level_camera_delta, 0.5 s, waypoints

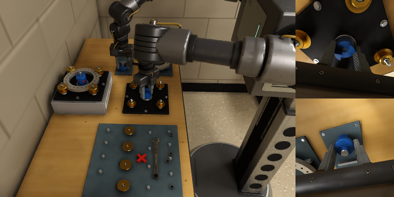R -126 703 1001, 0 100 0, -100 0 7, 39. L -4 702 787, 0 100 0, 73 0 69, 39. Base. Camera 727, 0 68 73, 100 0 0

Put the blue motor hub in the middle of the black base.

R500500500500500500461 L500504500500500500490
